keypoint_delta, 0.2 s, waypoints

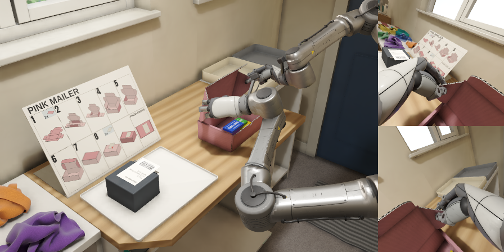R 236 622 1362, -85 49 16, 16 -4 99, 0, tips 17 43 134, 26 58 135, 7 60 135, -11 44 68. L 68 621 1148, -35 49 79, 92 4 39, 0, tips 17 -43 134, 25 -58 135, 7 -60 135, -10 -43 69. Base. Camera 1591, 0 52 85, 100 0 0

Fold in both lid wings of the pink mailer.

R500499500500500499500500499t501507498i499497499m500497499r500500498 L500500500500500499500499500t500493498i499503500m500503498r500500497 B500500500
